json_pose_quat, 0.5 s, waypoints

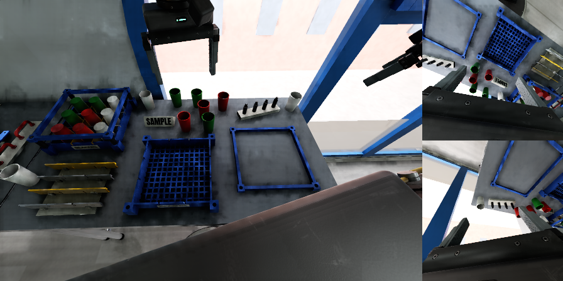R 371 -585 1203, 40 14 -91, -33 94 0, 110. L 452 -67 1249, 0 0 -100, 0 100 0, 110. Base. Head -17 54. Camera 119 -22 1451, 56 -17 -81, -29 -96 0
{"right": {"position": [0.371, -0.585, 1.203], "rotation": [0.214, -0.166, 0.962, 0.037], "gripper": 0.110}, "left": {"position": [0.452, -0.067, 1.249], "rotation": [0.000, 0.000, -1.000, 0.000], "gripper": 0.110}, "base": [0.000, 0.000, 0.000], "head": [-0.299, 0.949]}

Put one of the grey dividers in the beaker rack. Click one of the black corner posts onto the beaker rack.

{"right": {"position": [0.405, -0.584, 1.147], "rotation": [0.305, -0.334, 0.892, 0.022]}}
